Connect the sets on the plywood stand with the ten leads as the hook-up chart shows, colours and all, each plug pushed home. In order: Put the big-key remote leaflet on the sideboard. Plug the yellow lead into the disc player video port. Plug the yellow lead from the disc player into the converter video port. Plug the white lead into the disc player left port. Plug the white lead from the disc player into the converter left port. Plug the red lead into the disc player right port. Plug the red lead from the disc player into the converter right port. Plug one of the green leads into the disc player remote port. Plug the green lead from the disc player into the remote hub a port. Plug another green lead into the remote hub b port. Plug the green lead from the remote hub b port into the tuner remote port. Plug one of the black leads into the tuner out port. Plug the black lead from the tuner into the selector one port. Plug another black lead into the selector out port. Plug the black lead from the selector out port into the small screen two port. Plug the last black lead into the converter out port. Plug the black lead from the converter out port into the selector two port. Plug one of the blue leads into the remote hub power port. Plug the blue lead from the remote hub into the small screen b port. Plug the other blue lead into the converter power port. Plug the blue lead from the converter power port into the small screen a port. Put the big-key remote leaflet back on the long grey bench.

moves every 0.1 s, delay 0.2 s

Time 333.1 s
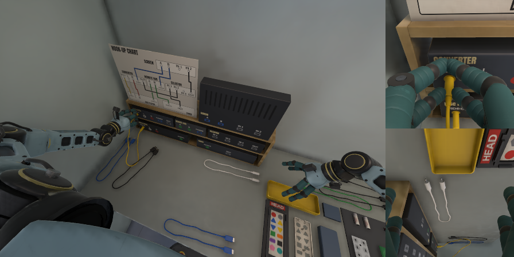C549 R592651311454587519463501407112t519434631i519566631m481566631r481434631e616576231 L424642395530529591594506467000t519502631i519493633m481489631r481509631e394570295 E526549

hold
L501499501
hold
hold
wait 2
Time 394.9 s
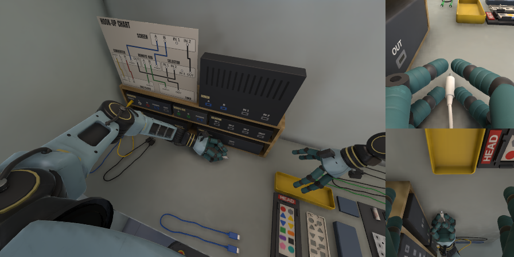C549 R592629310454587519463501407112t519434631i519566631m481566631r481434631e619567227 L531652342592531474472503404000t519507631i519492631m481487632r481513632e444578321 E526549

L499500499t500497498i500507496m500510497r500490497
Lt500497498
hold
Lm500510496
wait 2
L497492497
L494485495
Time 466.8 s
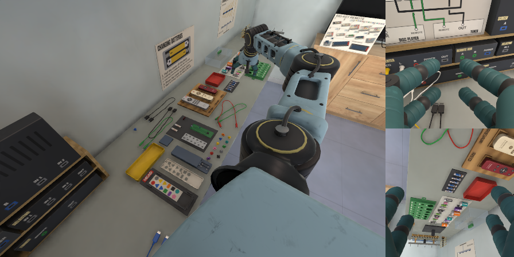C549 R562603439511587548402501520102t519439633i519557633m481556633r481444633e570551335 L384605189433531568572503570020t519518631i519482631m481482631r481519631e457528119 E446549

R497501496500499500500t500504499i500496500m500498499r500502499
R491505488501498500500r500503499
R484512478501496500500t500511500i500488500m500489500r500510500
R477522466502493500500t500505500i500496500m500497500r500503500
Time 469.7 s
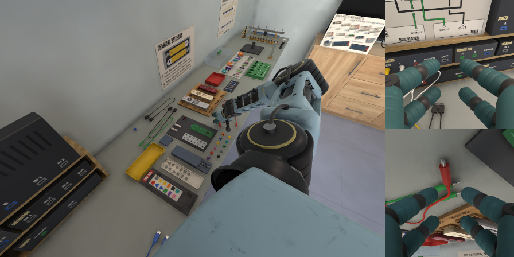C549 R537663409493584554401501485024t519480631i519520631m481520631r481480631e568557336 L384604189433531568572503570020t519518631i519482631m481482631r481519631e457528119 E446549

R501501502503498501500t500501500i500497500m500498500r500503500
R502502503505496501500t500505499i500492498m500493498r500508498
R501504503506495501500t500501500i500498500m500498500r500502500
R501505503507494501500t500504499i500494498m500494498r500506498
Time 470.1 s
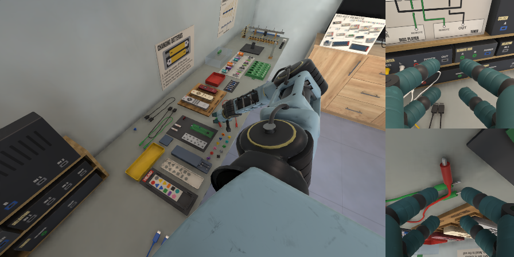C549 R537663410492583556401501484022t519481631i519519631m481519631r481481631e568557337 L384604189433531568572503570020t519518631i519482631m481482631r481519631e457528119 E446549

R501507503507494502500t500499501i500502501m500502501r500498501
R501507502507494502500
R500507501507495502500t500499501
R500507501506495501500
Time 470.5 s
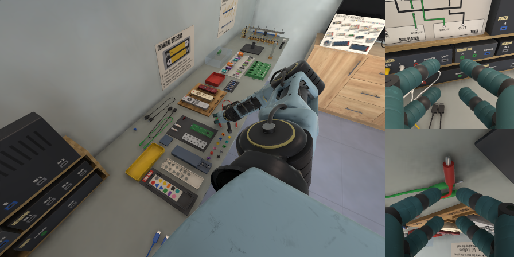C549 R537665411487578561402501478016t519483631i519515630m481515630r481485630e567558337 L384604189433531568572503570020t519518631i519482631m481482631r481519631e457528119 E446549

R499508501506496501500
R499508500504497501500
R500507501504499502500
R499506500
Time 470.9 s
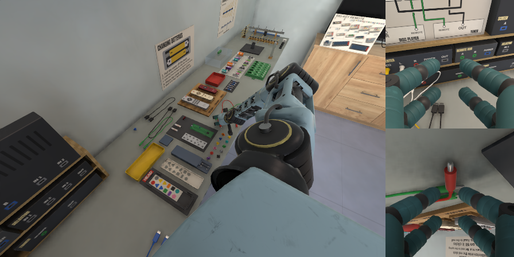C549 R537667412483574565404502473019t519483631i519517631m481518631r481483631e565560338 L384604189433531568572503570020t519518631i519482631m481482631r481519631e457528119 E446549

R500505500502500501500
R500504499
R500503499
R500501499501500500500
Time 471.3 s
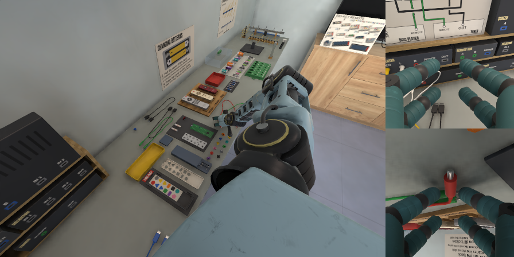C549 R537669412482572567404501473019t519483631i519517631m481518631r481483631e563562339 L384604189433531568572503570020t519518631i519482631m481482631r481519631e457528119 E446549

hold
hold
hold
R500500500
R500501500
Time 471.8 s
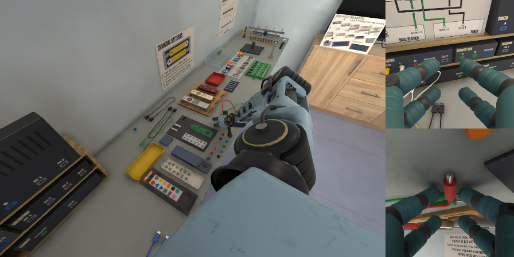C549 R537670412481571568404501472019t519483631i519517631m481518631r481483631e562563339 L384604189433531568572503570020t519518631i519482631m481482631r481519631e457528119 E446549

hold
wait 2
Rt500505500i500495500m500496500r500505500
hold
Rt500505500m500495500
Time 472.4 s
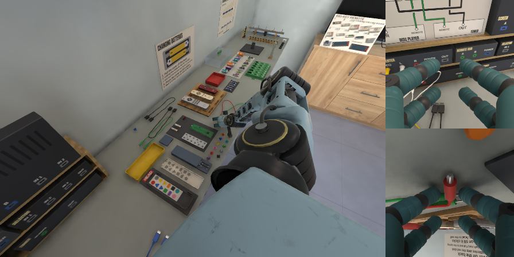C549 R537670412482571568404501472018t519483631i519517631m481518631r481483631e562563340 L384604189433531568572503570020t519518631i519482631m481482631r481519631e457528119 E446549

Rt500506500i500495500m500495500r500505500
Rt500505500i500494500m500496500r500505500
R500501500t500501499i500499499m500495500r500505500
Ri500499499m500495500r500505500
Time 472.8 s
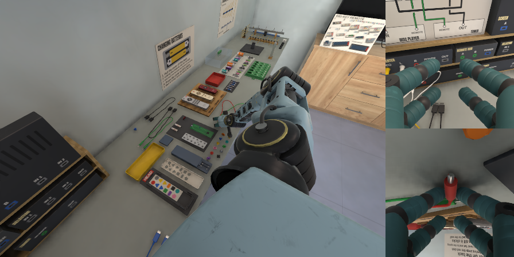C549 R537670412481571568404501472009t518489632i519514632m481511631r481489631e562563340 L384604189433531568572503570020t519518631i519482631m481482631r481519631e457528119 E446549

Rt500500499m500495500r500505500
Rm500495500
Rt500504499i500493498m500495498r500505498
R500500500t500508497i500487495m500490494r500511494
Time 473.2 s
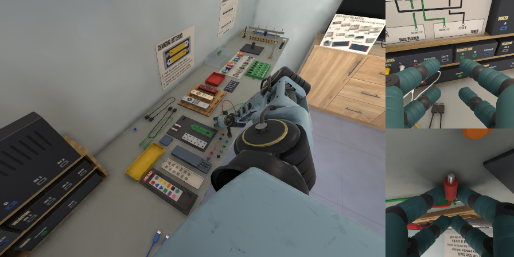C549 R537670412481571568404501472010t518488631i519514631m481507631r481493632e562563340 L384604189433531568572503570020t519518631i519482631m481482631r481519631e457528119 E446549

Rt500511495i500483492m500486491r500515491
Ri500483493m500486492
Rt500507497i500488495m500490495r500509495
Rt500506499i500490497m500492497r500507497
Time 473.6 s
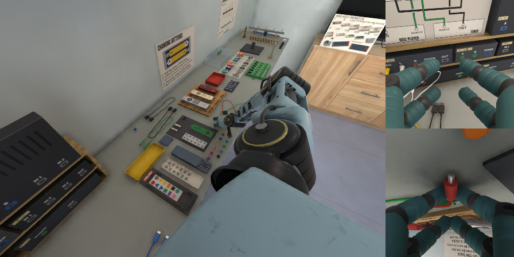C549 R537670412481571568404501472007t518490630i519513631m481506630r481495630e562563339 L384604189433531568572503570020t519518631i519482631m481482631r481519631e457528119 E446549

Rt500504499i500492498m500495498r500505498
hold
hold
R501496500
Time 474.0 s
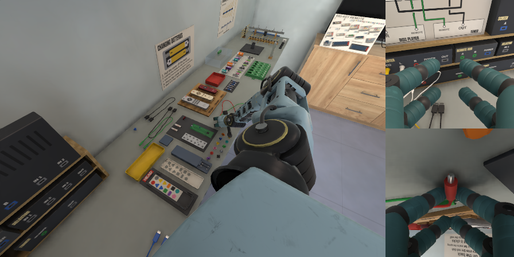C549 R537670412481571568404501472008t518490631i519513631m481507630r481494630e562563340 L384604189433531568572503570020t519518631i519482631m481482631r481519631e457528119 E446549

R501492500t500506497i500491496m500493496r500508496
R501486501t500505498i500492497m500494498r500506498
R500481500r500506497
R500478501499500500500
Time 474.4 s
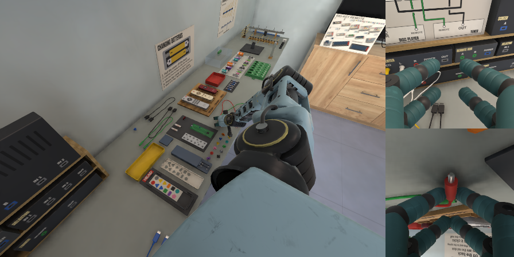C549 R537668412482571568404501472008t518490631i519513631m481507630r481494630e563562339 L384604189433531568572503570020t519518631i519482631m481482631r481519631e457528119 E446549

R500477501498501500500
R502477502497501499500
R503476503497502499500
R504476503497502499500
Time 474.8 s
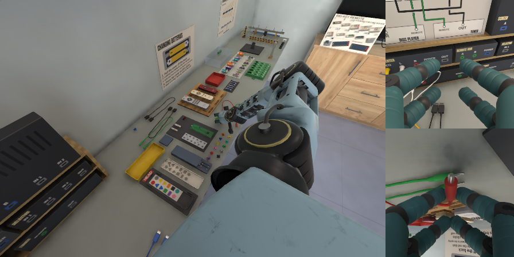C549 R537661413483572567404501473008t518489631i519513631m481507631r481494630e568558337 L384604189433531568572503570020t519518631i519482631m481482631r481519631e457528119 E446549

R504476504497502500500
R504476505497501500500
R505476506497501500500
R505479507497501499500
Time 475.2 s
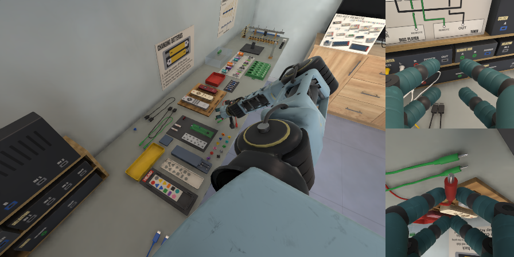C549 R539654414485575565403501476008t518489631i519513631m481507631r481494630e572554334 L384604189433531568572503570020t519518631i519482631m481482631r481519631e457528119 E446549

R504483506
R503489504
hold
R500497500
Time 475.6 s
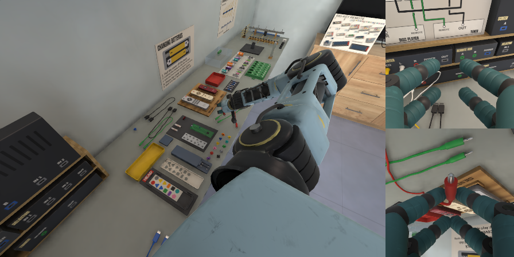C549 R540649416486577563403501477008t518489631i519513631m481507631r481494630e572551333 L384604189433531568572503570020t519518631i519482631m481482631r481519631e457528119 E446549

hold
hold
hold
R503494503499502500500
R506489507499503500500
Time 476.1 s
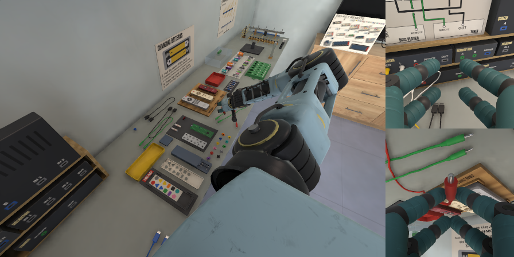C549 R540648416486577563403501477008t518489631i519513631m481507631r481494630e573550333 L384604189433531568572503570020t519518631i519482631m481482631r481519631e457528119 E446549

R509480513498506500500
R511473518497507500500e499490500
R512467521496508500500
R512464521496509500500
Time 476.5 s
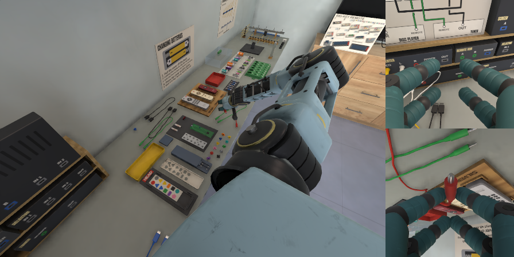C549 R542645418488577562402501480008t518489631i519513631m481507631r481494630e572548333 L384604189433531568572503570020t519518631i519482631m481482631r481519631e457528119 E446549

R512463519496509500500
R512462518496509500500
R513462518497508500500
R513462518497508500500
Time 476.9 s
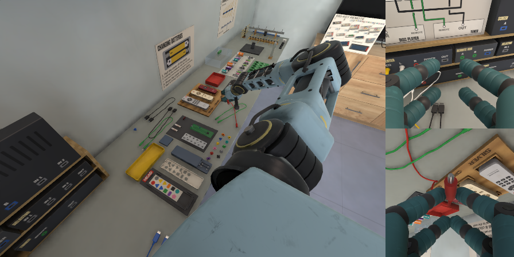C549 R546634426495580559400501491008t518489631i519513631m481507631r481494630e572545333 L384605189433531568572503570020t519518631i519482631m481482631r481519631e457528119 E446549

R514462519499508500500
R514461519500507500500
R514461519502507500500
R514461518502507500500
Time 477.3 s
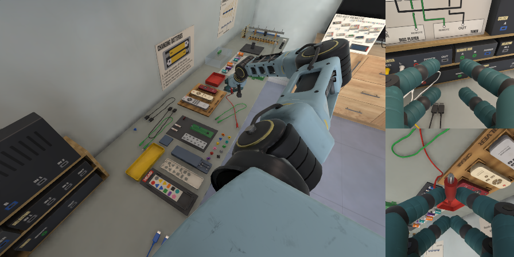C549 R550623432500582557400501498008t518489631i519513631m481507631r481494630e572544333 L384605189433531568572503570020t519518631i519482631m481482631r481519631e457528119 E446549

R514460517502507500500
R513460516502507499500
R512459515503507499500
R510460514503507499500
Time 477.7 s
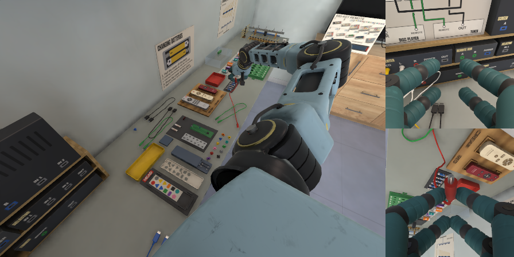C549 R555611438504581558400501506008t518489631i519513631m481507631r481494630e572544333 L384605189433531568572503570020t519518631i519482631m481482631r481519631e457528119 E446549

R509465511502506500500t500506498i500490496m500493497r500508497
R507472507502505500500t500507497i500488495m500491495r500509495
R505482504t500506498i500490496m500493497r500508497
Rt500504498i500492497m500494497r500506497
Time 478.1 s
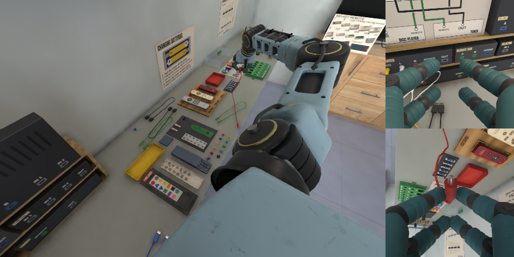C549 R558598443509580559401501513007t518490631i519513631m481507631r481494630e571545334 L384605189433531568572503570020t519518631i519482631m481482631r481519631e457528119 E446549

hold
hold
hold
hold
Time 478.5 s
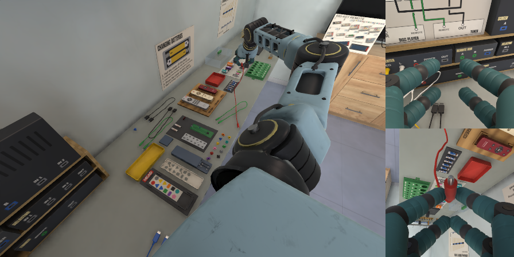C549 R560594444510579560401501516007t518489631i519513631m481506630r481494630e570545335 L384605189433531568572503570020t519518631i519482631m481482631r481519631e457528119 E446549

hold
R499499498
hold
hold
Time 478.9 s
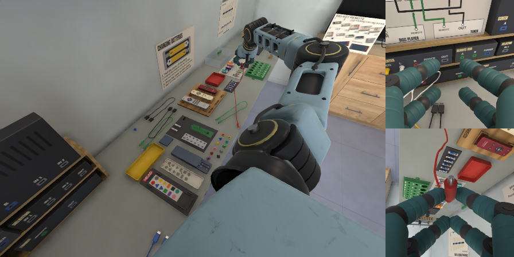C549 R560594444510579560401501516007t518489631i519513631m481506630r481494630e570545335 L384605189433531568572503570020t519518631i519482631m481482631r481519631e457528119 E446549

hold
R500498499
R500495499e500498500 L500496499e500496500
R500488499e500491500 L500489499e500489500
R500480499e500482500 L500481499e500481500
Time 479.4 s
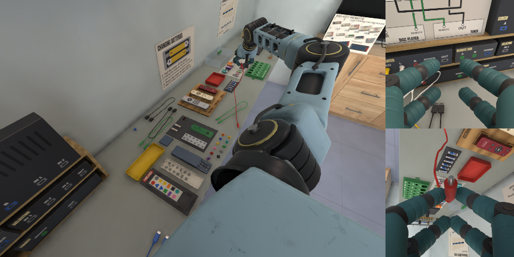C549 R559594444510579560401501516007t518489631i519513631m481506630r481494630e570545335 L384605189433531568572503570020t519518631i519482631m481482631r481519631e457528119 E446549

R500472499e500475500 L500473499e502473501
R500467499e500474500 L500469498e503470501
R500467499e500472500 L500468498e503469501
R500469499e500472500 L500470499e501470500
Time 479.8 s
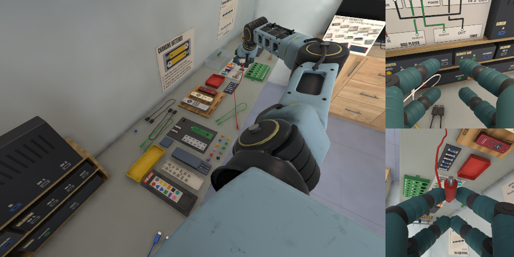C549 R559593444510579560401501516007t518489631i519513631m481506630r481494630e570545334 L384604189433531568572503570020t519518631i519482631m481482631r481519631e457528119 E446549

R499470499e500471500 L500470499e500471500
R499469499e500470500 L500470499e500470500
R499469498e500470500 L500471499e500470500
R500471498e500471500 L500472499e499472500
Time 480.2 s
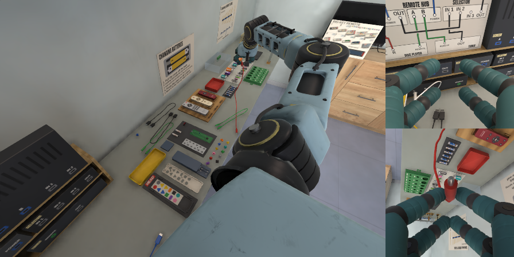C549 R559592444510579560401501516008t518489631i519513631m481506630r481494630e570544335 L384603189433531567572503570020t519518631i519482631m481482631r481519631e458526119 E446549

R500470498e500472500 L500472499e500472500
R500472499e500472500 L500474499e499473500
R500478499e499474500 L500479499e497477499
R500486499e500481500 L500487499e496485498
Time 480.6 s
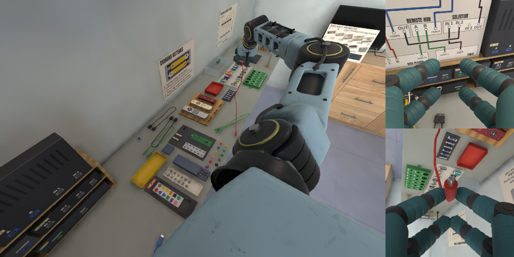C549 R559592444510579560401501516008t518489631i519513631m481506630r481494630e570545334 L384603189433531568572503570020t519518631i519482631m481482631r481519631e458527119 E446549

hold
hold
hold
hold
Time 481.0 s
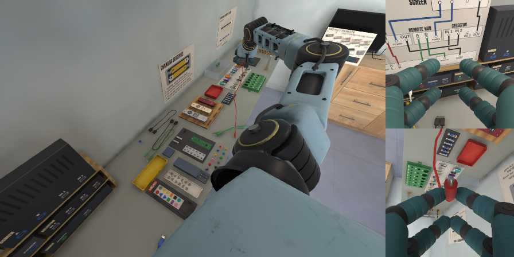C549 R559594444510579560401501516008t518489631i519513631m481506630r481494630e570546335 L384605189433531568572503570020t519518631i519482631m481482631r481519631e456529119 E446549

hold
hold
hold
hold
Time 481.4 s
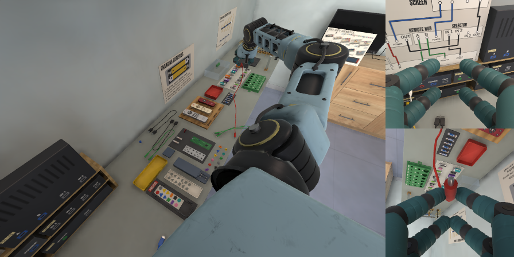C549 R559594444510579560401501516008t518489631i519513631m481506630r481494630e570546335 L384605189433531568572503570020t519518631i519482631m481482631r481519631e457529118 E446549

hold
hold
R498493498
R497487498501500500500
R495478498502499500500
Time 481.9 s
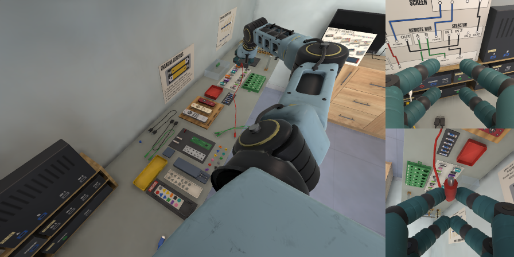C549 R559594444510579560401501516008t518489631i519513631m481506630r481494630e570546335 L384605189433531568572503570020t519518631i519482631m481482631r481519631e457529119 E446549

R494472497503499500500
R494468496503499499500
R495467496503500499500
R495467495503500500500
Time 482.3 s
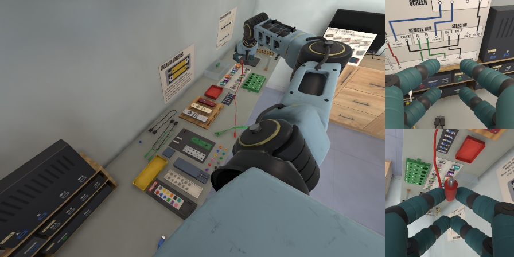C549 R558589444510578561401501515008t518489631i519513631m481506630r481494630e571544334 L384605189433531567572503570020t519518631i519482631m481482631r481519631e457529118 E446549

R495468495503500500500
R495471495503500500500
R496476495
hold
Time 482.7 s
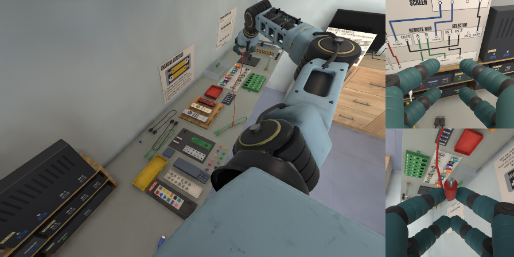C549 R556577443510576564401501515008t518489631i519513631m481506630r481494630e573542332 L384605189433531568572503570020t519518631i519482631m481482631r481519631e457529118 E446549

R498491498501499500500
hold
R500498499
hold
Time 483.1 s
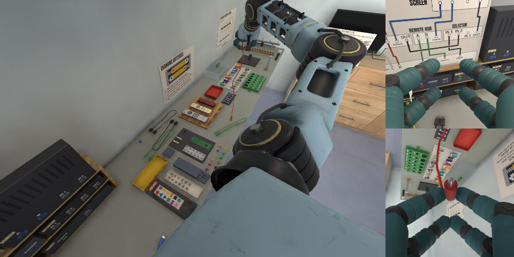C549 R555573442511575565401501515008t518489631i519513631m481506630r481494630e573541332 L384605189433531568572503570020t519518631i519482631m481482631r481519631e457529119 E446549

hold
hold
hold
hold
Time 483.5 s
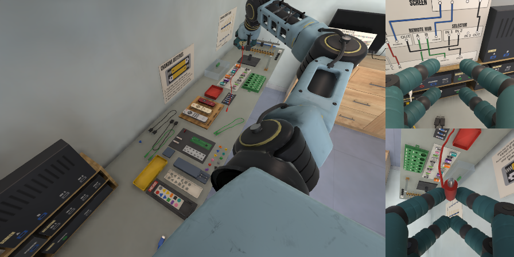C549 R555573442510575566401501514008t518489631i519513631m481506630r481494630e573541332 L384605189433531568572503570020t519518631i519482631m481482631r481519631e457529118 E446549

hold
hold
hold
hold
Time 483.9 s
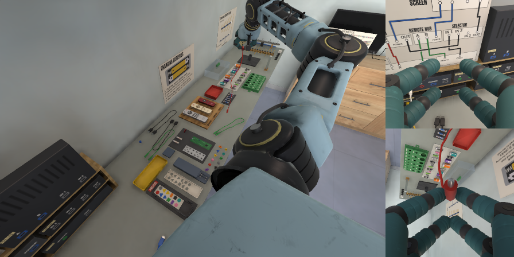C549 R555573442510575566401501514008t518489631i519513631m481506630r481494630e573541332 L384605189433531568572503570020t519518631i519482631m481482631r481519631e457529119 E446549

hold
hold
hold
hold
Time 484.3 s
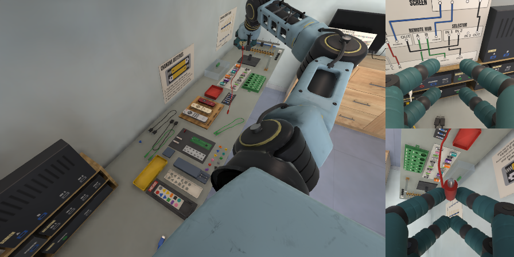C549 R555573442510575566401501514008t518489631i519513631m481506630r481494630e573541332 L384605189433531568572503570020t519518631i519482631m481482631r481519631e457529119 E446549

hold
hold
hold
hold
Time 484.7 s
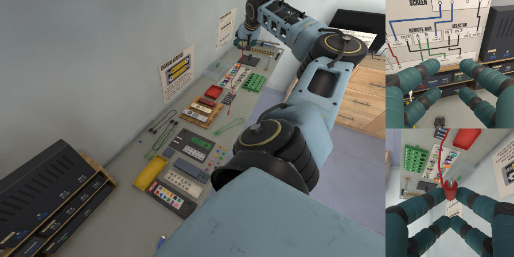C549 R555573442510575566401501514008t518489631i519513631m481506630r481494630e573541332 L384605189433531568572503570020t519518631i519482631m481482631r481519631e457529119 E446549

hold
hold
hold
hold
